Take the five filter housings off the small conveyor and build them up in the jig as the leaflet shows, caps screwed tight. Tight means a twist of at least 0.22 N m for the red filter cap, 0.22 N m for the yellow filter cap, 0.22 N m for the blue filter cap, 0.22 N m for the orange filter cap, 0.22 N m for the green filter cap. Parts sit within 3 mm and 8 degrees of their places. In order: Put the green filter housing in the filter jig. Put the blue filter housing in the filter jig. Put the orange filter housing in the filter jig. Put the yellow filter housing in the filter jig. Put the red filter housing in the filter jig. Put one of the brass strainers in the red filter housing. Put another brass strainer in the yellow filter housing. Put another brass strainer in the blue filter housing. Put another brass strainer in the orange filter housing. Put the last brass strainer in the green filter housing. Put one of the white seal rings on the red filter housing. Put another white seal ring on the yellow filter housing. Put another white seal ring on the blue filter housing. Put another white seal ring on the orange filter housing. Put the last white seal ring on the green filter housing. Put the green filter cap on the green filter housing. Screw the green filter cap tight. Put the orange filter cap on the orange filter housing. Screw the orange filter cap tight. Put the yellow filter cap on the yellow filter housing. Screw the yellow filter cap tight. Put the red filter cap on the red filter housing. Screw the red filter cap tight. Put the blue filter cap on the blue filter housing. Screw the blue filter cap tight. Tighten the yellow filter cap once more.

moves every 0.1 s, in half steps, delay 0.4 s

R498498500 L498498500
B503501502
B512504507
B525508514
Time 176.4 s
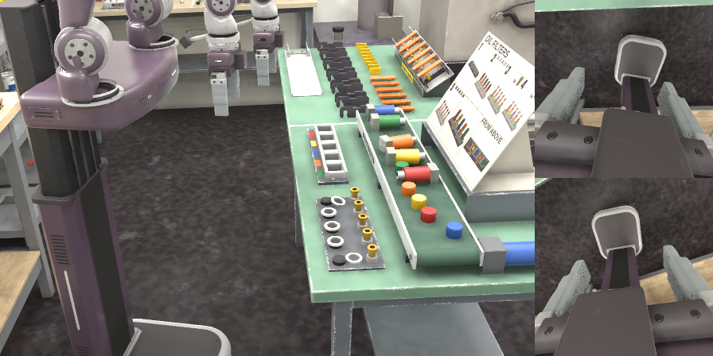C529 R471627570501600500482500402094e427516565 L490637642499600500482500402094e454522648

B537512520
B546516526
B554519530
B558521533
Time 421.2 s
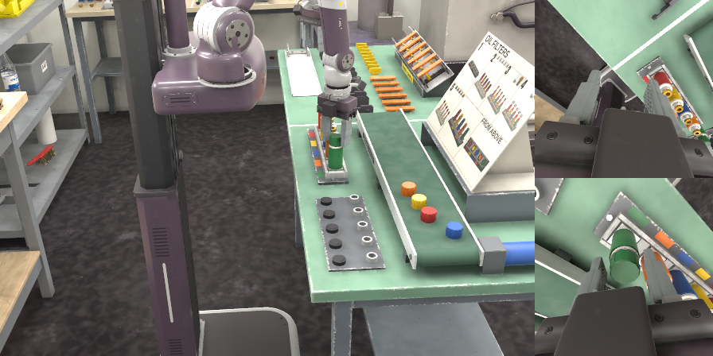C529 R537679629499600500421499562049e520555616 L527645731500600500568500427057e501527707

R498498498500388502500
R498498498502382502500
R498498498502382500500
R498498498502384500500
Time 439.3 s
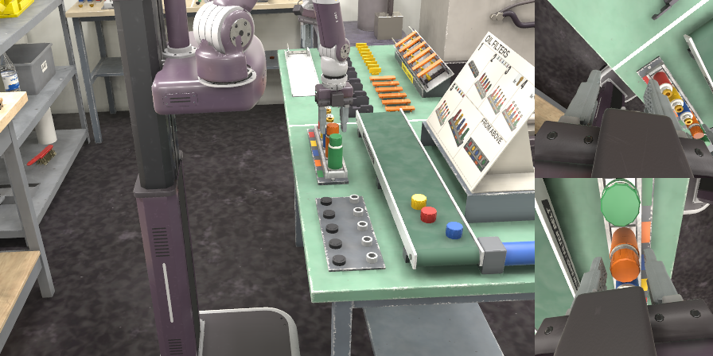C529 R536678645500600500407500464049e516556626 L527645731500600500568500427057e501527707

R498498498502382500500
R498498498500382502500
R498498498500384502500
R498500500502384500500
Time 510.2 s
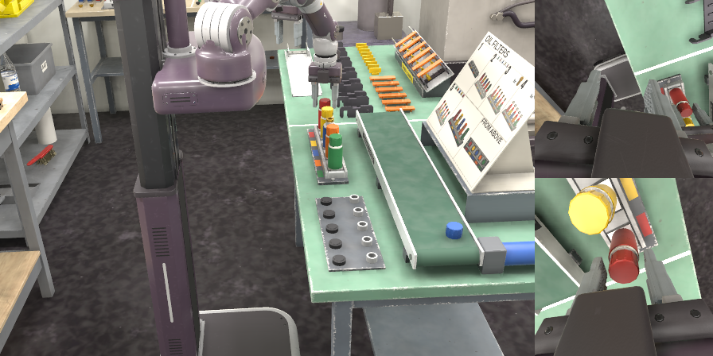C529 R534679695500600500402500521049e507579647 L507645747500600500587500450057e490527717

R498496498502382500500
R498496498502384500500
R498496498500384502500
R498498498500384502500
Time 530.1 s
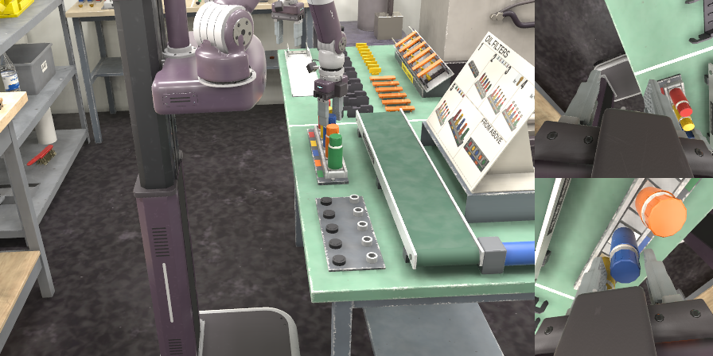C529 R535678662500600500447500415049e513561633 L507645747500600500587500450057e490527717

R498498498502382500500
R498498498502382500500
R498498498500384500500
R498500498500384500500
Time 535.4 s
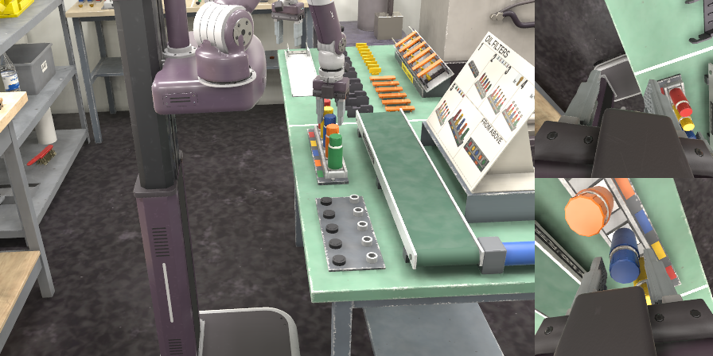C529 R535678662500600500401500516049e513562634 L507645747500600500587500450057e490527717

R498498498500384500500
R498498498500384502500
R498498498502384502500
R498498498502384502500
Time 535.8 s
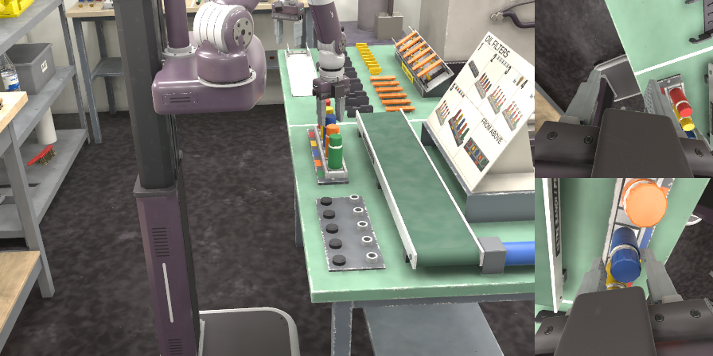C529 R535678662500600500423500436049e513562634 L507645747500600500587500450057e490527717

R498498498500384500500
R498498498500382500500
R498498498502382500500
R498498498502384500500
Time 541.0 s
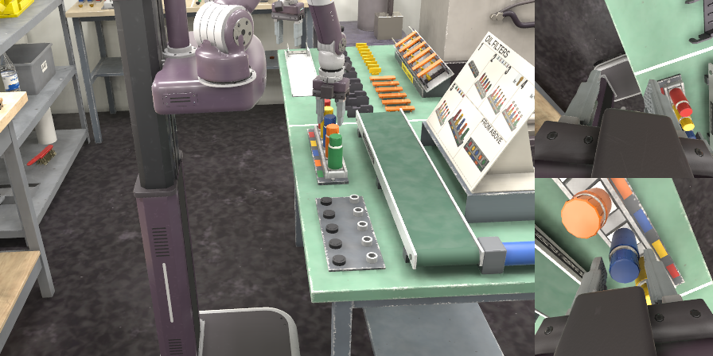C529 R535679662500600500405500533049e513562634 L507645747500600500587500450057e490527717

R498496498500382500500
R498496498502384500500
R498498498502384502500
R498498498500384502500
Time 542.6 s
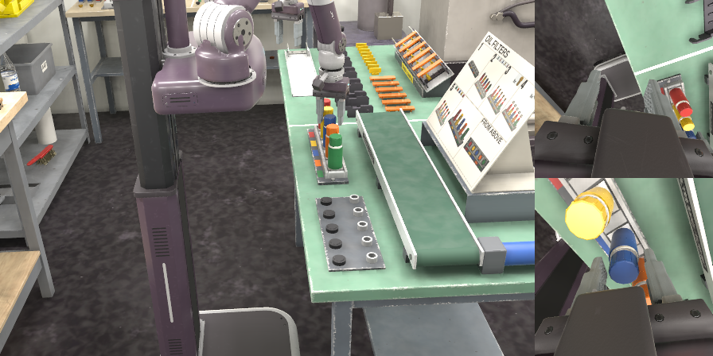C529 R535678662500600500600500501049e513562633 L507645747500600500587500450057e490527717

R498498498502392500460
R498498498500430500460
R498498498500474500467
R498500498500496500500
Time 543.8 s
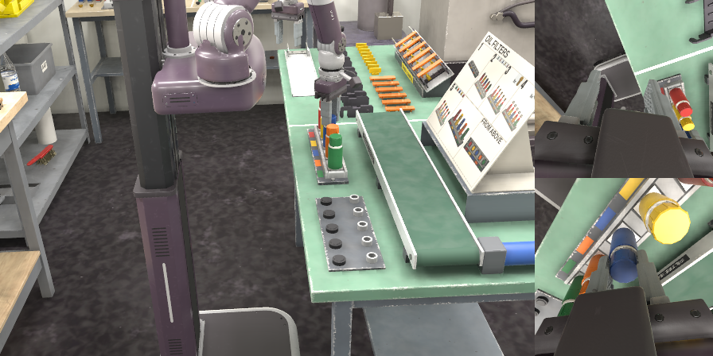C529 R535678662500600500574500567033e513562633 L507645747500600500587500450057e490527717

R498502498500618500500
R498502500500618500500
R498502498500618500500
R498502498500616500500
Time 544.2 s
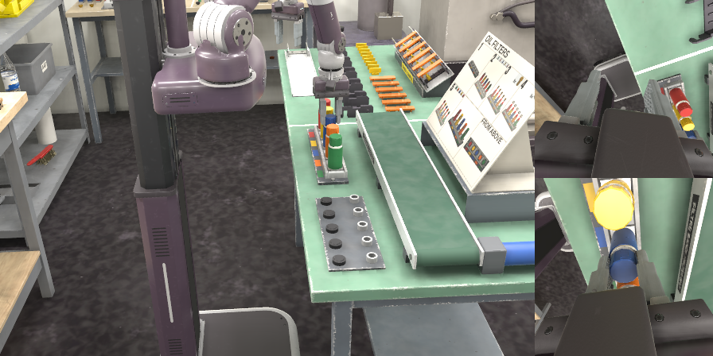C529 R535678662500600500599500488033e513562634 L507645747500600500587500450057e490527717

R500502498500616500500
R500502498500616500500
R498502498498618500500
R498502498498618498500
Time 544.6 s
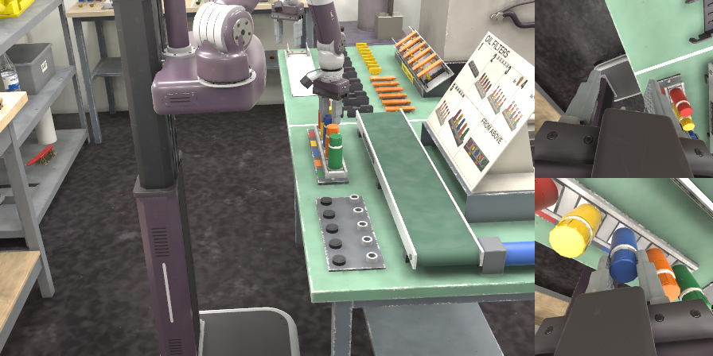C529 R535678662500600500556500417033e513562634 L507645747500600500587500450057e490527717

R498502498500616498500
R498502498500616500500
R500502498500618500500
R498502498500618500500
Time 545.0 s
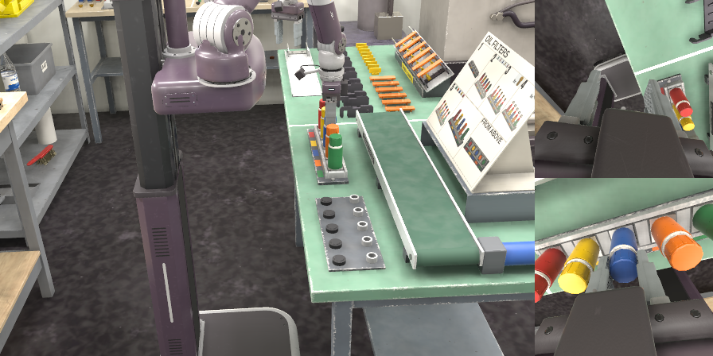C529 R535678662500600500474500403033e513562634 L507645747500600500587500450057e490527717

R498502498500616498500
R498502498498616500500
R498502498498610500500
R498502498500570500500
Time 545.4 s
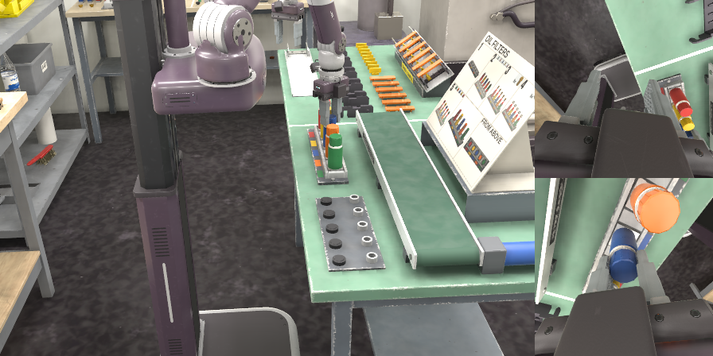C529 R535679662500600500410500456033e513562634 L507645747500600500587500450057e490527717

R498502498500526500500
hold
R498502498500500500500
hold
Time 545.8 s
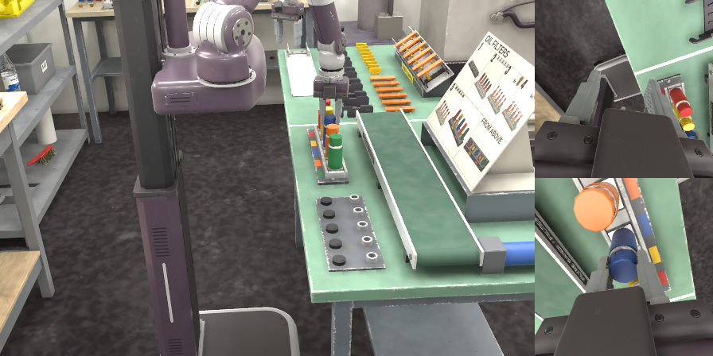C529 R535679662500600500406500534033e513562634 L507645747500600500587500450057e490527717

R498502498500498500516
hold
hold
R498498498500500500500
R498498498500492500500
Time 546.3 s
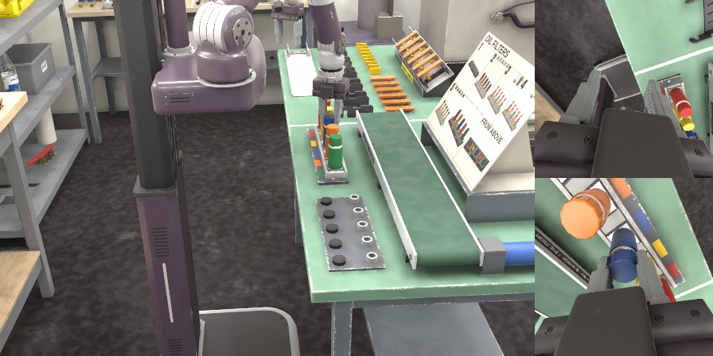C529 R535679662500600500408500539033e513562634 L507645747500600500587500450057e490527717

R498496498500452500500
R498496498502408500500
R498496498502386500500
R498498498500382500500
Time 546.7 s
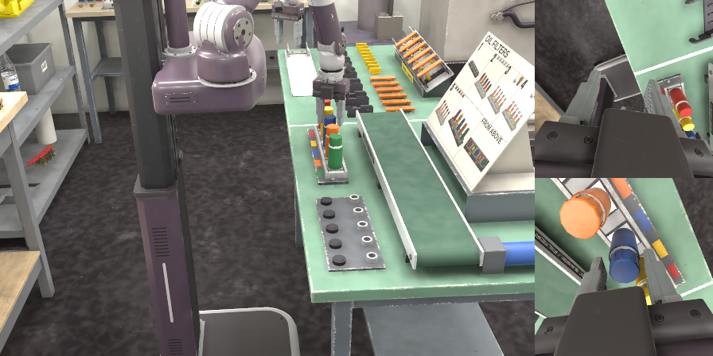C529 R535679662500600500407500536049e513562634 L507645747500600500587500450057e490527717

R498498498500380502500
R498498498500388502460
R498498498502430500460
R496498497502474500463
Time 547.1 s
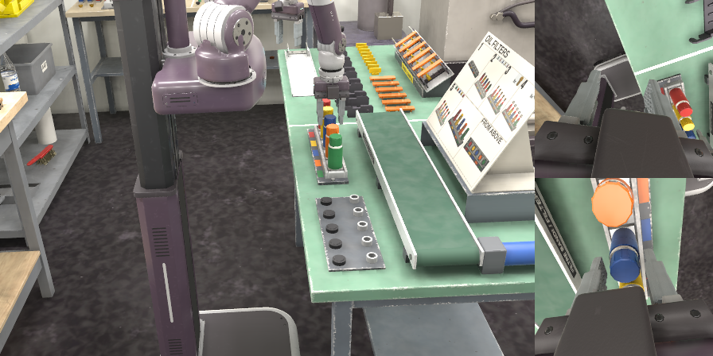C529 R535679662500600500404500473049e513562634 L507645747500600500587500450057e490527717

R498498498500496500500
R498498500500508500500
R498500500500550500500
R498500498500592500500
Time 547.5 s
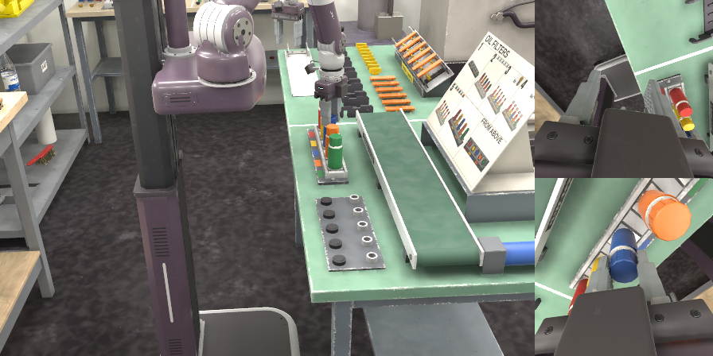C529 R535679662500600500439500421033e513562634 L507645747500600500587500450057e490527717

R498502498500614500500
R498502498500618500500
R498500500500620500500
R498500500500612498500
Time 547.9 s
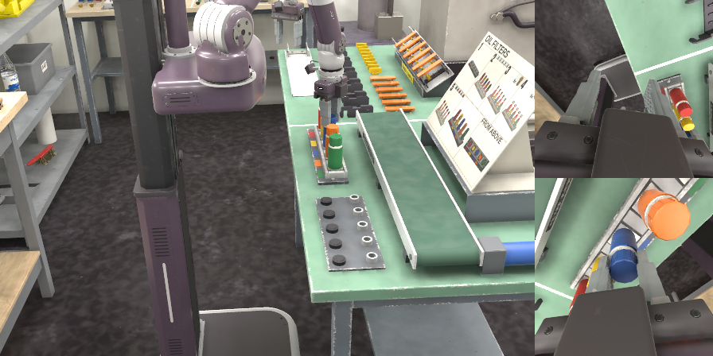C529 R535679662500600500422500437033e513562634 L507645747500600500587500450057e490527717

R498500500500570500500
R498500498500526500500
hold
hold
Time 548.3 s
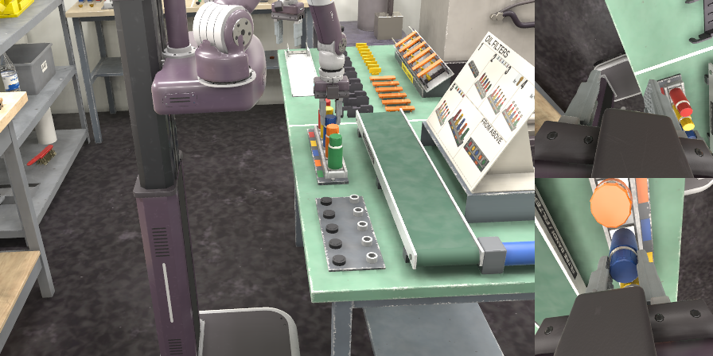C529 R535679662500600500402500518033e513562634 L507645747500600500587500450057e490527717

R498500498500500500516
hold
hold
hold
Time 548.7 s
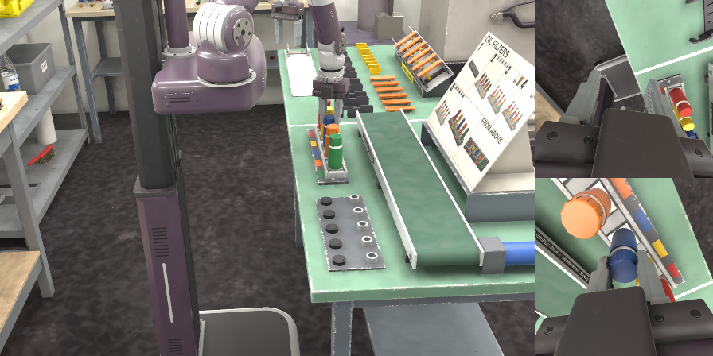C529 R535679662500600500408500538033e513562634 L507645747500600500587500450057e490527717

R498498498500492500500
R498498498500452500500
R498498500502410500500
R498498500502388500500
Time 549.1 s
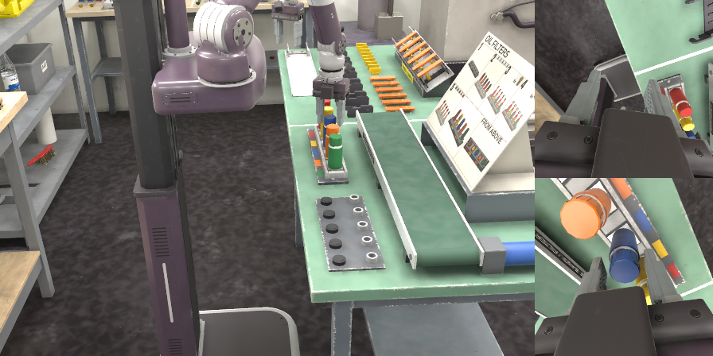C529 R535679662500600500408500538049e513562634 L507645747500600500587500450057e490527717

R498498498502384500500
R498498498500382502500
R498496498500382502500
R498496498502384500500
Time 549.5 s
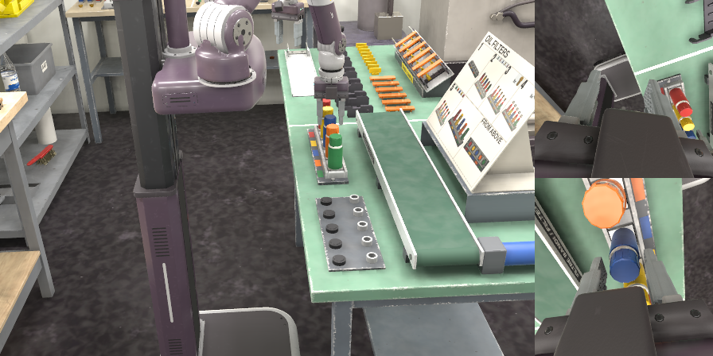C529 R535679663500600500401500485049e513562634 L507645747500600500587500450057e490527717

R499498496502384500500
R498498498500384500500
R498498498500384500500
R498498498500384502500
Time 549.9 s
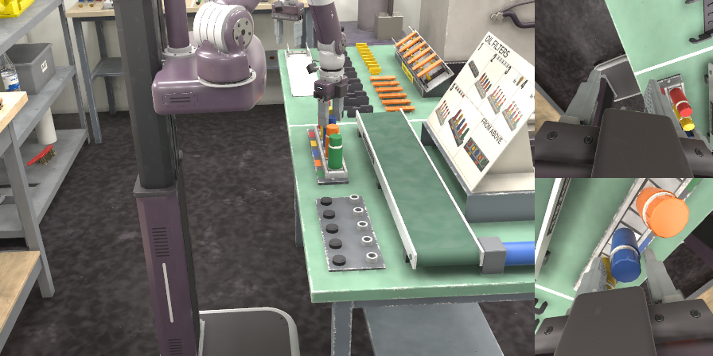C529 R535679662500600500456500410049e513562634 L507645747500600500587500450057e490527717

R498498498500384502500
R498498498502382500500
R498498498502382500500
R498498498500384500500
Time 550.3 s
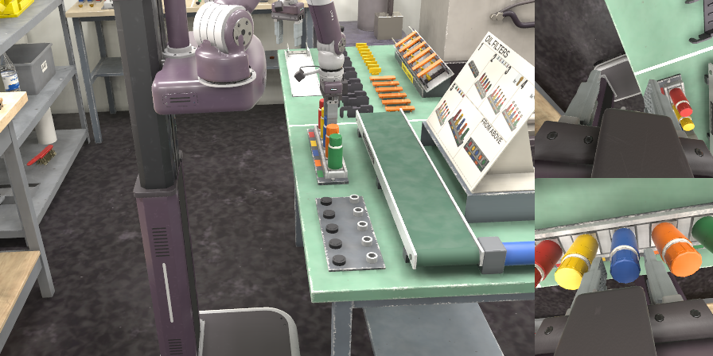C529 R535679662500600500529500404049e513562634 L507645747500600500587500450057e490527717

R498498498500384500500
R498500498500384502500
R498498498500384502500
R498498498502382500500
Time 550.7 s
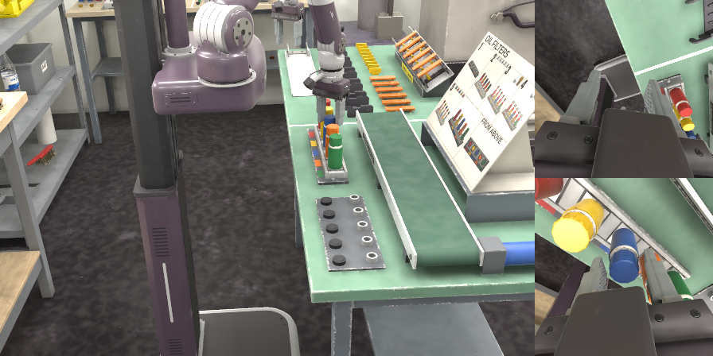C529 R535679662500600500591500459049e513562634 L507645747500600500587500450057e490527717

R496498497502382500500
R498498498502384500500
R498498500500392500460
R498498498500430500460
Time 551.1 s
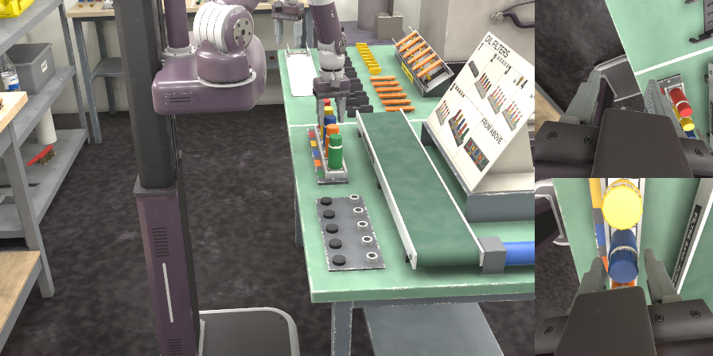C529 R535679662500600500585500552049e513562634 L507645747500600500587500450057e490527717

R498500498500474500460
R498498498500496500490
R498498498500508500490
R498500498500548500490
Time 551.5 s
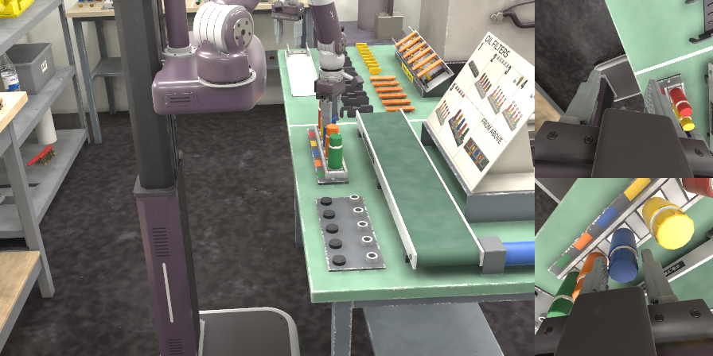C529 R535679662500600500540500592033e513562634 L507645747500600500587500450057e490527717

R498500498500592498500
R498500498500614498500
R498500498500618500500
R500500498498616500500
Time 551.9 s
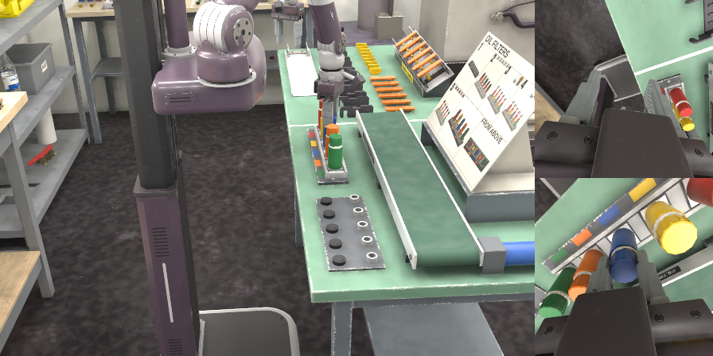C529 R535679662500600500550500586033e513562634 L507645747500600500587500450057e490527717

R500500498498616500500
R500500500500618500500
R500500500500620498500
R500500498500620498500
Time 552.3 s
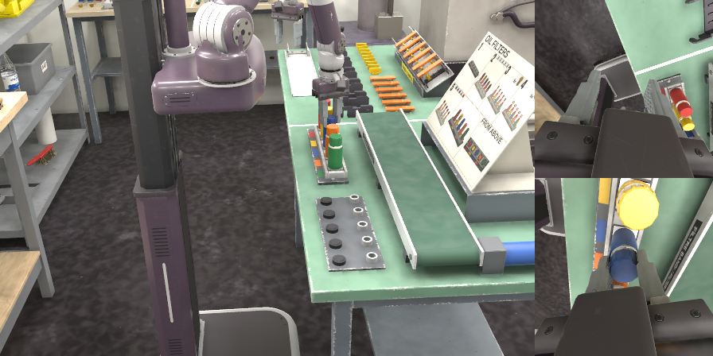C529 R535679662500600500598500521033e513562634 L507645747500600500587500450057e490527717

R498500498500618500500
R498500498500618500500
R498500498500620500500
R496500497500620498500
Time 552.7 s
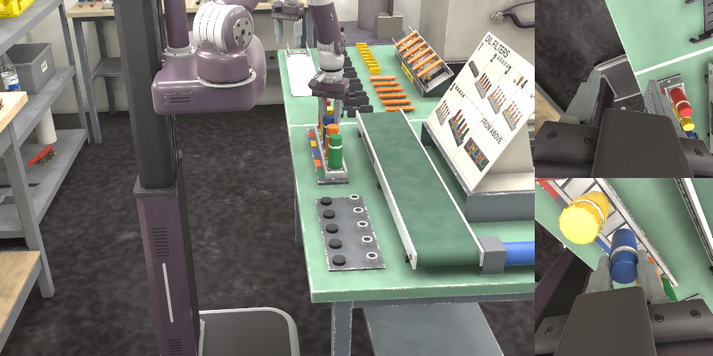C529 R535679662500600500573500432034e513562634 L507645747500600500587500450057e490527717

R496500499498620498500
R496500499498620498500
R498498500500620498500
R500498500500620500500
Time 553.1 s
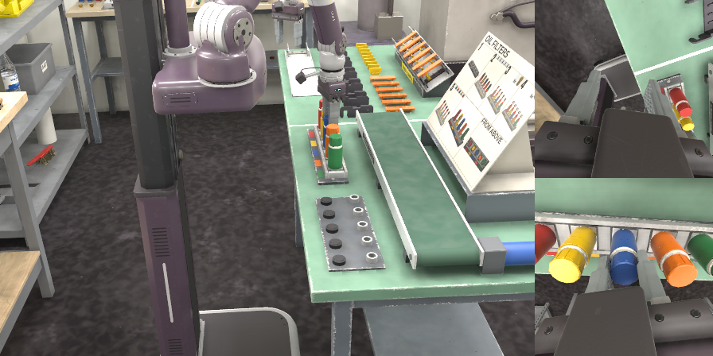C529 R535679662500600500507500400034e513562634 L507645747500600500587500450057e490527717

R500498498500620500500
R500498500500620498500
R500498500500618498500
R500498500498620498500
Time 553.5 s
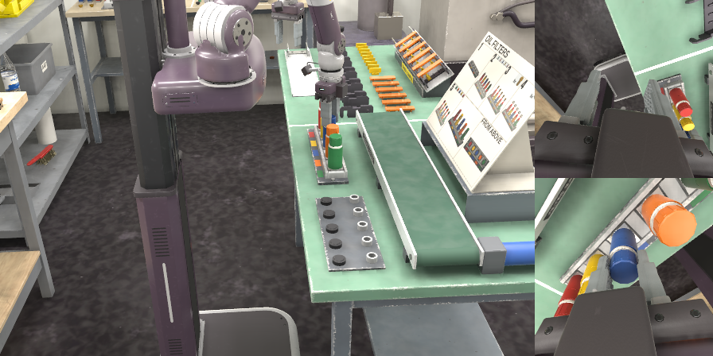C529 R535679662500600499429499429034e513562634 L507645747500600500587500450057e490527717

R500498498498612498500
R498498498500572498500
hold
R498498498500506500500
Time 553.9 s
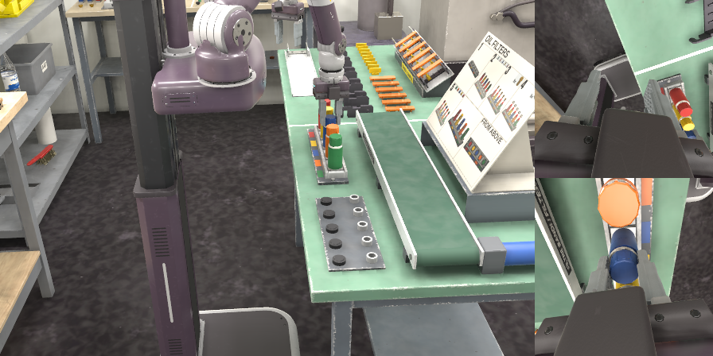C529 R535679662500600500400500508033e513562634 L507645747500600500587500450057e490527717

hold
hold
hold
hold
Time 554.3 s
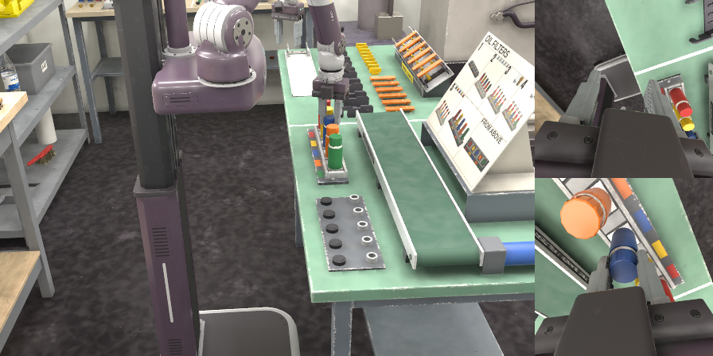C529 R535679662500600500407500537033e513562634 L507645747500600500587500450057e490527717

hold
R499498496
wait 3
R498498498500502500516
hold
hold
R498498498
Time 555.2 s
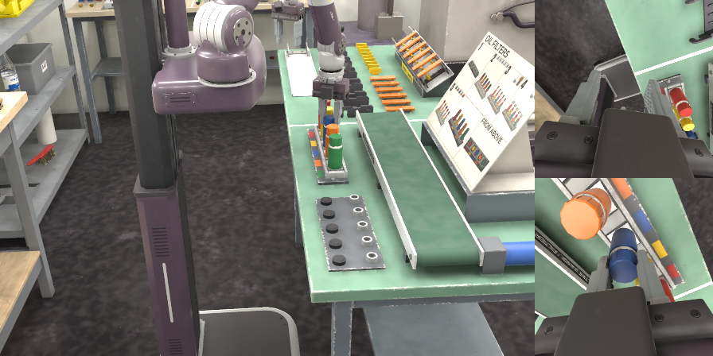C529 R535679662500600500407500537033e513562634 L507645747500600500587500450057e490527717

R498484498
R498458498
R498442502500490500500
R497440508500470500500
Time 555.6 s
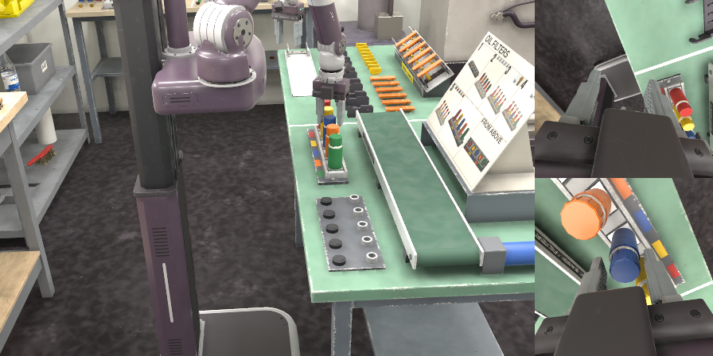C529 R535679662500600500408500538049e513562634 L507645747500600500587500450057e490527717

R496456516500444500500
R497478526500416502500
R497494534500398502500
R497498536500392500500
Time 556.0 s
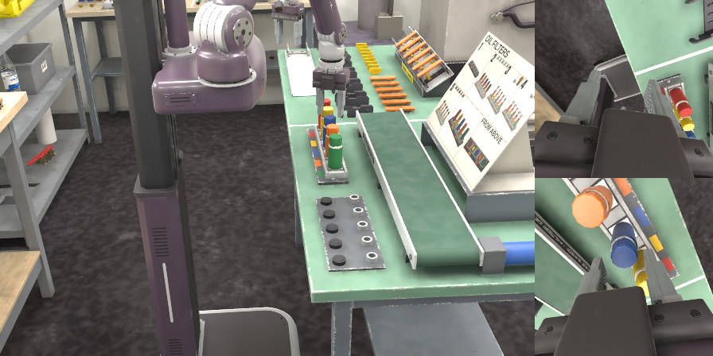C529 R535669663500600501404500529049e511554632 L507645747500600500587500450057e490527717

R495498534500392500500
R495496534502392500500
R496502530502398502500
R497512526502412502500
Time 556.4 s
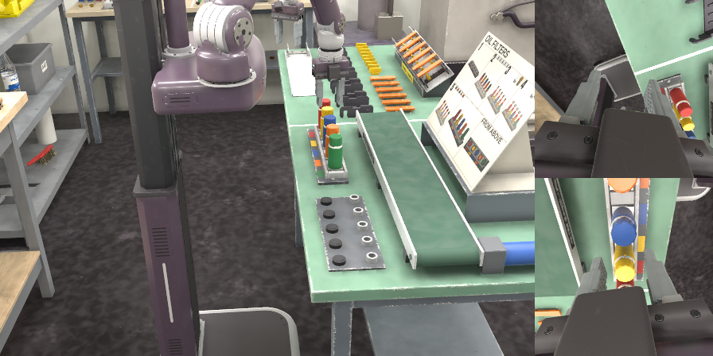C529 R535666670500600500408500462049e509555634 L507645747500600500587500450057e490527717

R497528520500438500500
R499546510500468500500
R498550502502490500500
R498542498
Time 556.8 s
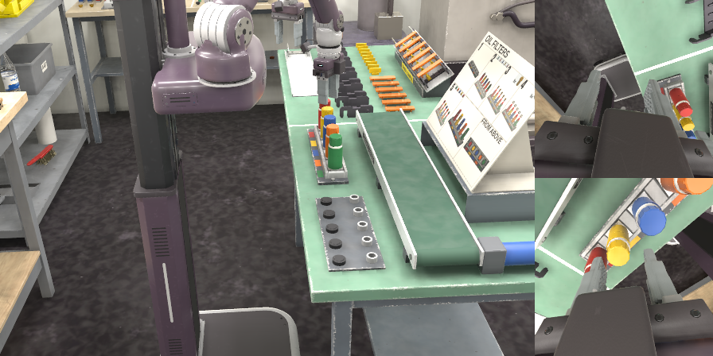C529 R534667677500600499457499410049e509559638 L507645747500600500587500450057e490527717

R499526496
hold
R498500498
hold
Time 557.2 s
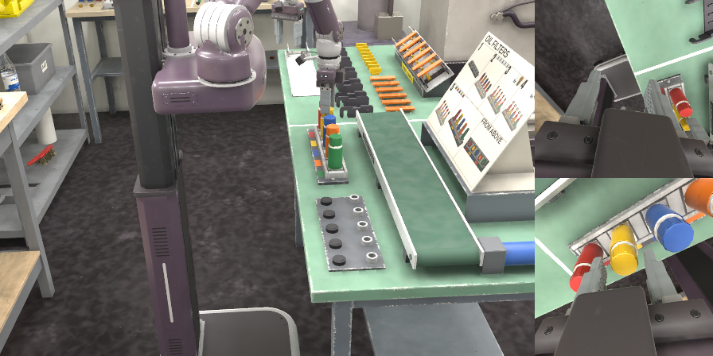C529 R534678678499600499470499404049e510567640 L507645747500600500587500450057e490527717

hold
R498498498500500498460
R498498498500500500460
R496498497500500500467
hold
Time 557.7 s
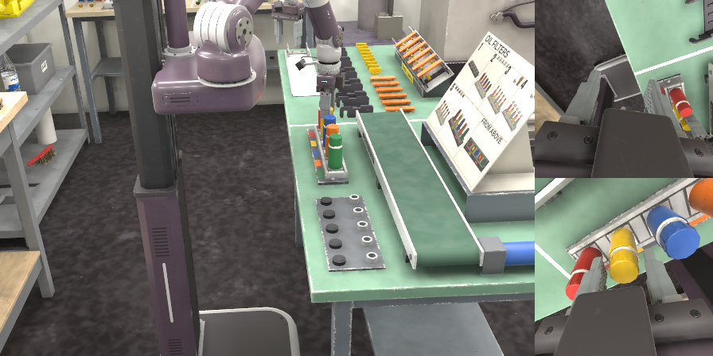C529 R534679678500600500470500405049e510568640 L507645747500600500587500450057e490527717

R496498497500526500500
R498500498500572500500
R498500498500608498500
R498500498500620498500
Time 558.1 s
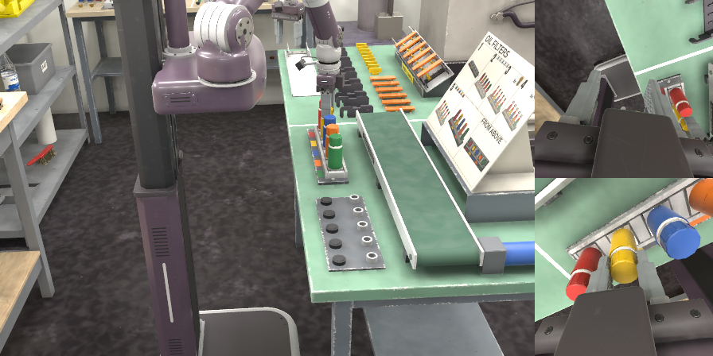C529 R534679678500600500470500405033e510568640 L507645747500600500587500450057e490527717

R499498496498622500500
R499498496498622500500
R498498498500596500500
R498498500500548498500
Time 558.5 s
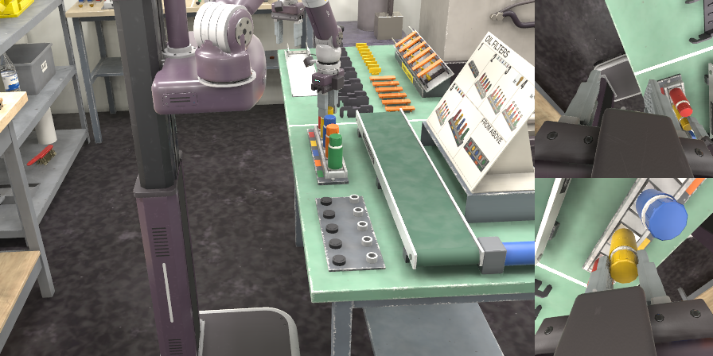C529 R534679678500600500418501442034e510568640 L507645747500600500587500450057e490527717

R498498500500516500500
hold
hold
R498498498500500500516
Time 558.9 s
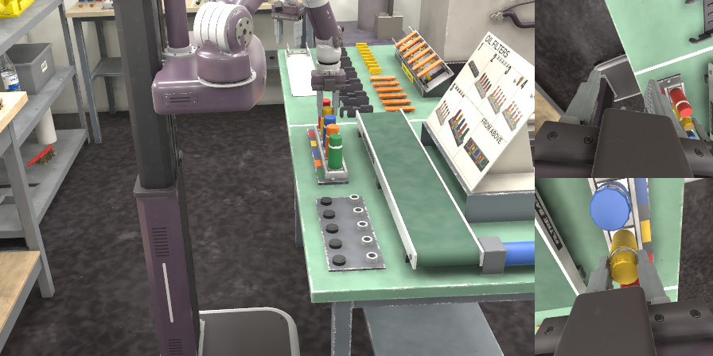C529 R534679678500600500400500503034e510568640 L507645747500600500587500450057e490527717

hold
hold
hold
R498486498500488500500
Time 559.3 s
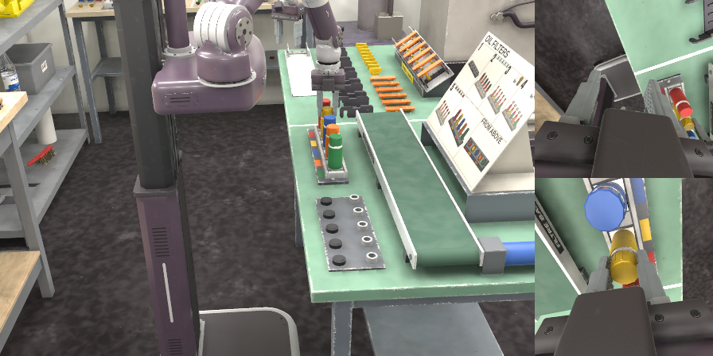C529 R534679678500600500400500504038e510568640 L507645747500600500587500450057e490527717

R498464498500466500500
R497436495502440500500
R493416491502418502500
R490406486500406502500
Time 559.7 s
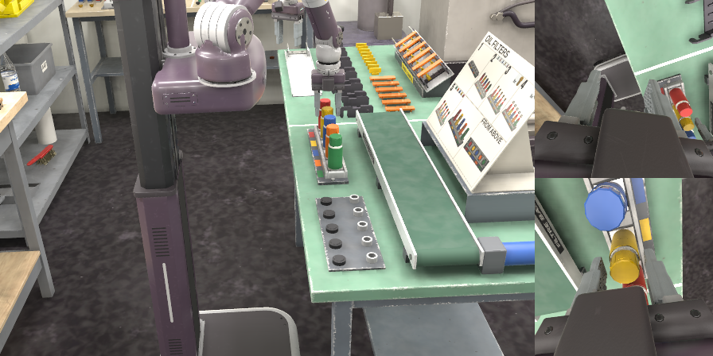C529 R534678678500600500400500501049e510568640 L507645747500600500587500450057e490527717

R488404482500402500500
R488412482500410500500
R490426485498424502500
R491450489498448502500
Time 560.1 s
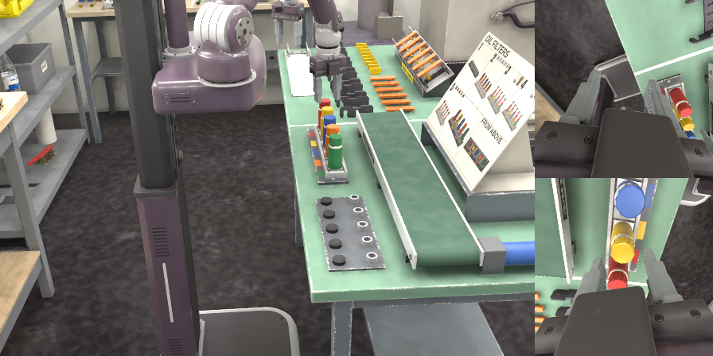C529 R533662677500600500414500449049e507554636 L507645747500600500587500450057e490527717

R495476493
hold
hold
R498500498500500500500
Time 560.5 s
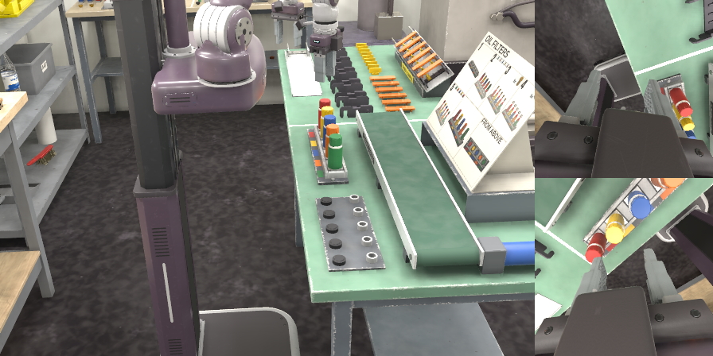C529 R532646674500600501455501411049e503543631 L507645747500600500587500450057e490527717

hold
hold
hold
hold
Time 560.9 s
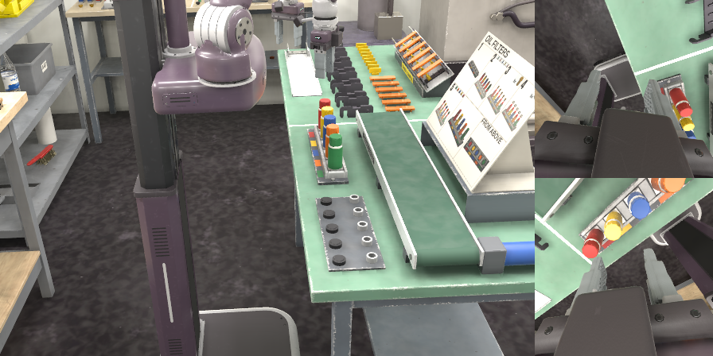C529 R532646674500600500455500411049e503543631 L507645747500600500587500450057e490527717

hold
hold
hold
hold
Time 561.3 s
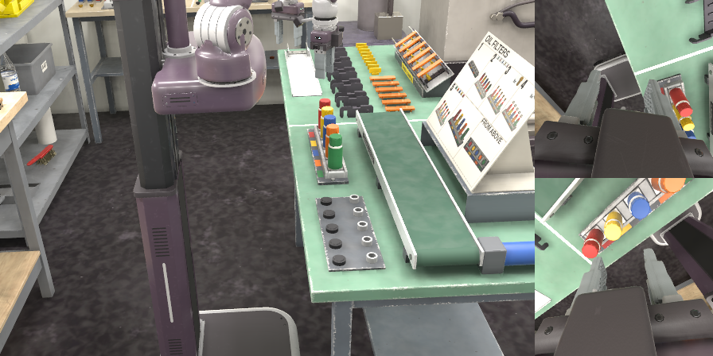C529 R532646674500600500455500410049e503543631 L507645747500600500587500450057e490527717

hold
hold
